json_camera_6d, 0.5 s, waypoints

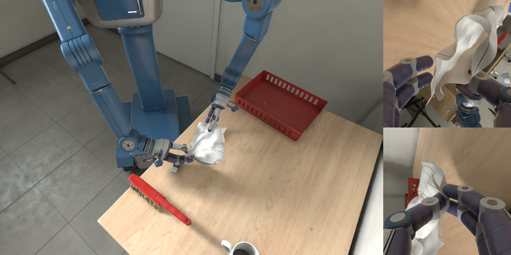R -8 115 848, 93 29 23, -37 73 58, 0, tips 0 -7 146, 12 3 147, -12 3 148. L 74 0 913, -39 92 1, 11 5 -99, 33, tips 0 25 145, 12 -25 146, -12 -25 147. Camera 799, -2 -61 -80
{"right": {"position": [-0.008, 0.115, 0.848], "rotation": [0.003, 0.621, -0.784, -0.370, 0.729, 0.576], "gripper": 0.000, "thumb": [0.000, -0.007, 0.146], "index": [0.012, 0.003, 0.147], "middle": [-0.012, 0.003, 0.148]}, "left": {"position": [0.074, 0.000, 0.913], "rotation": [0.913, 0.390, 0.119, 0.106, 0.054, -0.993], "gripper": 0.033, "thumb": [0.000, 0.025, 0.145], "index": [0.012, -0.025, 0.146], "middle": [-0.012, -0.025, 0.147]}}

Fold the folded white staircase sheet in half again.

{"right": {"position": [-0.008, 0.115, 0.848], "rotation": [0.002, 0.622, -0.783, -0.368, 0.728, 0.578], "gripper": 0.000, "thumb": [0.000, 0.015, 0.134], "index": [0.012, -0.011, 0.138], "middle": [-0.012, -0.015, 0.138]}, "left": {"position": [0.074, 0.000, 0.913], "rotation": [0.913, 0.391, 0.118, 0.106, 0.054, -0.993], "gripper": 0.015, "thumb": [0.000, 0.016, 0.145], "index": [0.012, -0.015, 0.146], "middle": [-0.012, -0.015, 0.147]}}
